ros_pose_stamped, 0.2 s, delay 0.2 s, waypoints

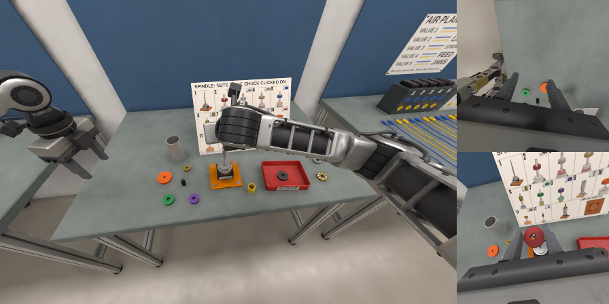R 477 14 223, 75 15 -65, 20 -98 0, 41. L 388 371 181, 0 0 -100, 99 -10 0, 58. Base. Head 0 46. Camera 120 0 509, 70 0 -72, 0 -100 0
right_pose: {position: {x: 0.4773, y: 0.0144, z: 0.2229}, orientation: {x: -0.903, y: -0.090, z: -0.418, w: 0.041}}
right_gripper: {position: 0.0407}
left_pose: {position: {x: 0.3878, y: 0.3710, z: 0.1807}, orientation: {x: -0.742, y: -0.670, z: -0.001, w: 0.001}}
left_gripper: {position: 0.0577}
base: {forward: 0.0000, left: 0.0000, turn_left: 0.000}
head: {pan: -0.001, tilt: 0.802}

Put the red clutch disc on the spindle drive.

right_pose: {position: {x: 0.4770, y: 0.0144, z: 0.1873}, orientation: {x: -0.903, y: -0.089, z: -0.419, w: 0.044}}
right_gripper: {position: 0.0277}
left_pose: {position: {x: 0.3879, y: 0.3701, z: 0.1801}, orientation: {x: -0.743, y: -0.669, z: -0.002, w: 0.001}}
base: {forward: 0.0007, left: 0.0000, turn_left: 0.000}
head: {pan: -0.002, tilt: 0.801}
